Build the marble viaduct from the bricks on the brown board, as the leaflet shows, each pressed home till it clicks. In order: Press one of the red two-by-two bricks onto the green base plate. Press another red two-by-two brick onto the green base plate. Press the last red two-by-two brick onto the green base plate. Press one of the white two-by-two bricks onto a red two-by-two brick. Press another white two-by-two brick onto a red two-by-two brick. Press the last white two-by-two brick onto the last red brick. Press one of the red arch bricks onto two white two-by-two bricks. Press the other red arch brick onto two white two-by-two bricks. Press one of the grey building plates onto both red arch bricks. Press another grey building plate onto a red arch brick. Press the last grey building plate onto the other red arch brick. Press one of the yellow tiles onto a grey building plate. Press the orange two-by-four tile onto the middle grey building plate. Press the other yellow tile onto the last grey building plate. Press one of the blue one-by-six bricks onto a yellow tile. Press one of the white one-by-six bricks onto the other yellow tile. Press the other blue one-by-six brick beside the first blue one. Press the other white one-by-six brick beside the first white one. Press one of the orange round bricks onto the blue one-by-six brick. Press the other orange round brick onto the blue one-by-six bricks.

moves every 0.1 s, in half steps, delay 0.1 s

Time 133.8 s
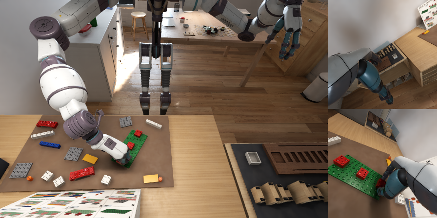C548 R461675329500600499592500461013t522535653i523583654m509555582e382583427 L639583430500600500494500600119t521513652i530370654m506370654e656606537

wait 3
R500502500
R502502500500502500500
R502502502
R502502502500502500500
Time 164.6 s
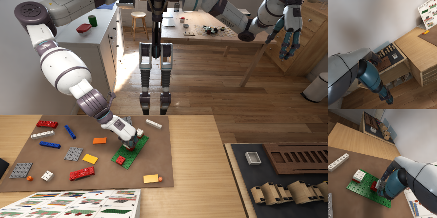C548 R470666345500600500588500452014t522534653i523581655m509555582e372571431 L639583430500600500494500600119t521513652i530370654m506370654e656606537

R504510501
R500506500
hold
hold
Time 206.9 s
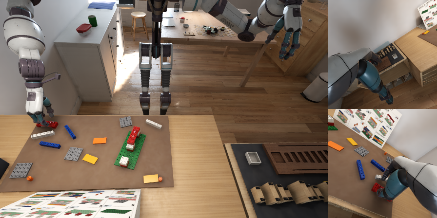C548 R363667377501600500500500400019t521530654i522586655m509554593e328558498 L639583430500600500494500600119t521513652i530370654m506370654e656606537

R486522502
R496514499
hold
R502504502
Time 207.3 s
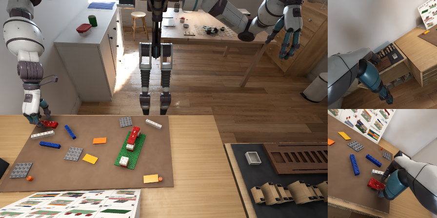C548 R356672378500600500493500400019t521530654i522586655m509554593e328559498 L639583430500600500494500600119t521513652i530370654m506370654e656606537

hold
R500502500
hold
hold
hold
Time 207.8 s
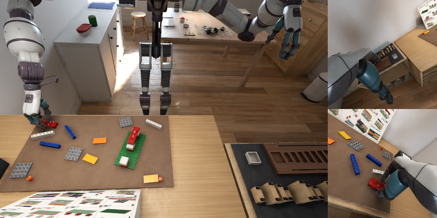C548 R357672378500600500493500400019t521530654i522586655m509554593e328559498 L639583430500600500494500600119t521513652i530370654m506370654e656606537

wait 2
R494508499
R490518497
R492522497e503502490
R496520497e503500490
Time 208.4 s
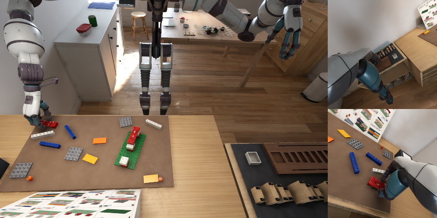C548 R355675378500600500493500400019t521530654i522586655m509554593e328559497 L639583430500600500494500600119t521513652i530370654m506370654e656606537

R500512498e503500490
hold
R500500500
hold
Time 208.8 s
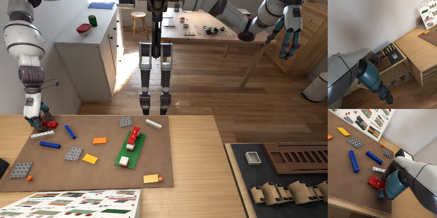C548 R355677377500600500493500400019t521530654i522586655m509554593e328559495 L639583430500600500494500600119t521513652i530370654m506370654e656606537

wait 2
R500504500t501506500i501495500
R500506500t500507500i501493500
Rt500507500i501493500
Rt500503499i500497499
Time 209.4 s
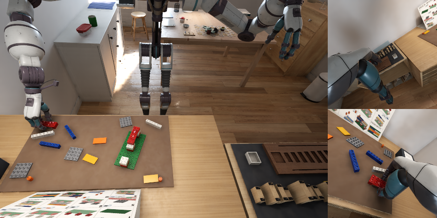C548 R355677377500600500493500400016t521533654i523584655m509554593e329560495 L639583430500600500494500600119t521513652i530370654m506370654e656606537

Rt501506498i501494498m500500497
Rm500499496
R500498500t501508498i501493498
R504482499i501493499m500500496
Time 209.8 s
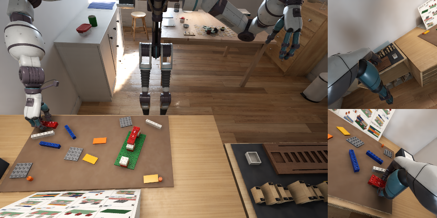C548 R355678377500600500493500400014t521534653i523582655m509554590e329560495 L639583430500600500494500600119t521513652i530370654m506370654e656606537

R510464497500496500500m500500496
R536454485500486500500
R565456473500476498500m500500496
R588466462500470500500
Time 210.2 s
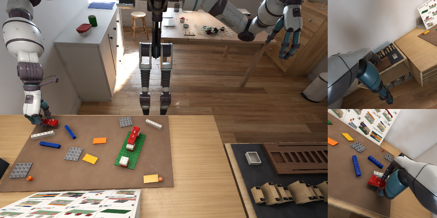C548 R360670376500600500500500400013t521535653i523582655m509554586e328558496 L639583430500600500494500600119t521513652i530370654m506370654e656606537

R598478459500466500500
R602486459502464500500m500501498
R602488459502464500500e522502435
R604486458500462498500e525500430
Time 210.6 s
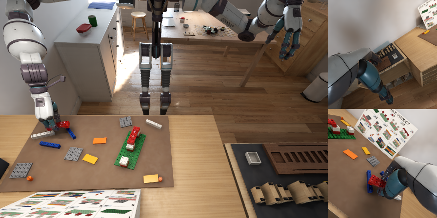C548 R381666367500600501525501403014t521535653i523582655m509555583e331560487 L639583430500600500494500600119t521513652i530370654m506370654e656606537

R604484458500462498500e529502430
R602488461500464500500e533504429
R600488459500464500500
R600490461500464498500
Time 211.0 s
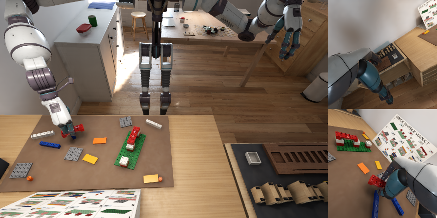C548 R403663358500600500551500414014t522535653i523582655m509555582e337560472 L639583430500600500494500600119t521513652i530370654m506370654e656606537

R602488459500464498500
R604486460500464500500e549512425
R604486460500464500500e555512424
R602486459500464500500e559516426
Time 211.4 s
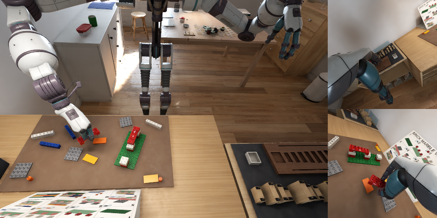C548 R425660350500600500572501431014t522535653i523582655m509555582e347563456 L639583430500600500494500600119t521513652i530370654m506370654e656606537

R602486459500464500500e563520427
R600490459500464500500e569522428
R599488457500464498500e576522430
R598486459500464498500e580520433
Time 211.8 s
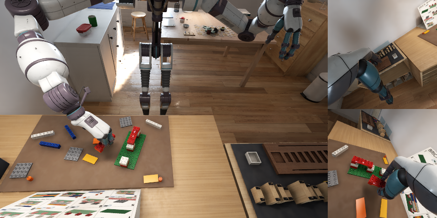C548 R447657341500600501588501453014t521535653i523582655m509555582e360567440 L639583430500600500494500600119t521513652i530370654m506370654e656606537

R594496466500466500500
R577506470498474500500
R557520476498480500500
R531532488
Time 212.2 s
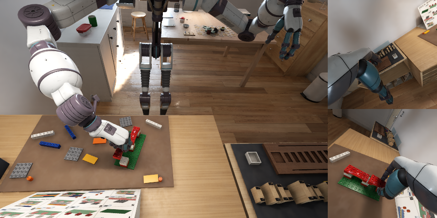C548 R465657334500600500596500474014t521535653i523582655m509555582e377572427 L639583430500600500494500600119t521513652i530370654m506370654e656606537

R510532497500496500500
R498524498
R500514500
R500506500e502494498
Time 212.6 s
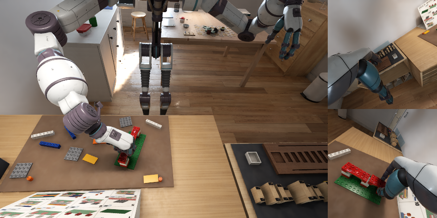C548 R468664333500600501597500477014t522535653i523582655m509555582e383577425 L639583430500600500494500600119t521513652i530370654m506370654e656606537

R500502500e500492498
hold
R500504502
hold
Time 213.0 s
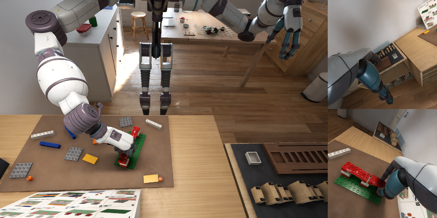C548 R468664333500600500597500477014t522535653i523582655m509555582e383576425 L639583430500600500494500600119t521513652i530370654m506370654e656606537

hold
hold
R500504502500500498500
R500506502499502496500
R498506502499502496500
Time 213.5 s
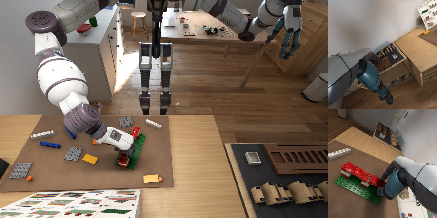C548 R468665333501600500597499477014t522535653i523582655m509555582e383576425 L639583430500600500494500600119t521513652i530370654m506370654e656606537

R498504500
hold
hold
R502502502
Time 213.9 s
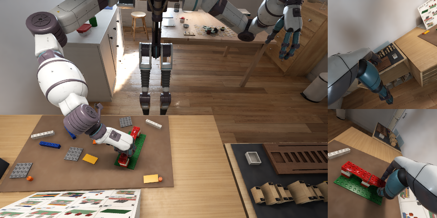C548 R468665333502600500597498476014t522535653i523582655m509555582e383578426 L639583430500600500494500600119t521513652i530370654m506370654e656606537

Rt501506499
R501500504
hold
R500504502
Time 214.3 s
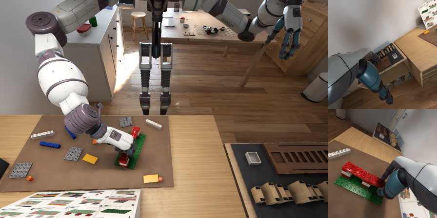C548 R468665333502600500597498476014t521534653i523582655m509555582e382578426 L639583430500600500494500600119t521513652i530370654m506370654e656606537

hold
R500504500
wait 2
Rt501505499i500495498
Rt500502500i500498500
Rt500499500i500501500
hold
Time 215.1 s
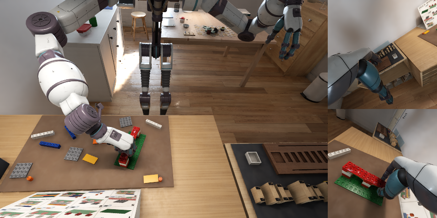C548 R468666334502600500597498476015t521534654i523582655m509555582e382578426 L639583430500600500494500600119t521513652i530370654m506370654e656606537

Rt500499500i500501500
R500500500t500499500i500501500
Rt500497500i500503500
Rt500496500i499503500
Rt500497500m500500503
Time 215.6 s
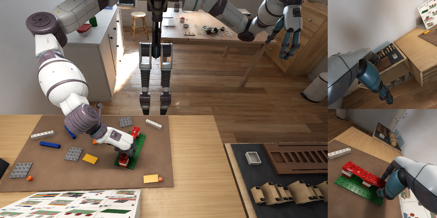C548 R468666334502600500597498476018t521532653i523584655m509555582e382578426 L639583430500600500494500600119t521513652i530370654m506370654e656606537

Rt500499500m500499506
Rt500501500m500500504
R500498500m500500503
R500496500i500499500m500500503
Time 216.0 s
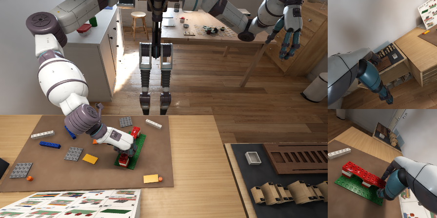C548 R468666334502600500597498476021t521529653i522587655m509554587e382578426 L639583430500600500494500600119t521513652i530370654m506370654e656606537

R500488500m500500503
R500480500m500500503
R500472500m500500503
R500472500
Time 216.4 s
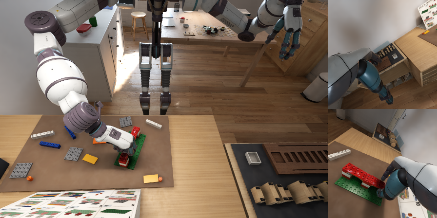C548 R468664334502600500597498476020t521530654i522586655m509554590e382577426 L639583430500600500494500600119t521513652i530370654m506370654e656606537

R500482500m500500502
hold
hold
hold
